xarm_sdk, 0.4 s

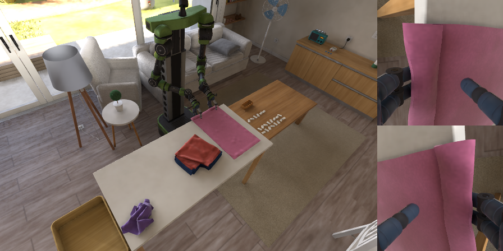R 460 -136 803, 57 -4 -82, -82 6 -58, 51, tips 0 -35 145, 12 33 146, -12 34 146. L 460 58 803, 57 -2 -82, 82 -3 57, 50, tips 0 34 145, 12 -33 147, -12 -33 147. Base. Camera 1375 -1081 2140, -49 45 -75, 62 78 5
right.set_servo_cartesian([460.1, -136.0, 803.2, -144.8, 0.2, -93.9])
right.set_gripper_position(341)
right.move_thumb(0.0, -34.5, 145.4)
right.move_index(11.5, 32.8, 146.5)
right.move_middle(-11.5, 33.6, 146.5)
left.set_servo_cartesian([460.1, 58.1, 803.0, 145.1, -0.1, 88.2])
left.set_gripper_position(337)
left.move_thumb(0.0, 34.1, 145.5)
left.move_index(11.5, -32.9, 146.6)
left.move_middle(-11.5, -33.0, 146.5)
base.move(0.0, 0.0, 0.0)

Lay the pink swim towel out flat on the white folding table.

right.set_servo_cartesian([462.7, -136.2, 809.8, -149.6, 0.0, -93.9])
right.set_gripper_position(340)
right.move_thumb(0.0, -34.4, 145.6)
right.move_index(11.5, 33.8, 146.9)
right.move_middle(-11.5, 33.9, 146.6)
left.set_servo_cartesian([462.8, 57.9, 809.8, 149.6, -0.1, 88.3])
left.set_gripper_position(342)
left.move_thumb(0.0, 34.6, 145.5)
left.move_index(11.5, -32.9, 146.3)
left.move_middle(-11.5, -33.3, 146.4)
base.move(0.1, -0.2, 0.0)
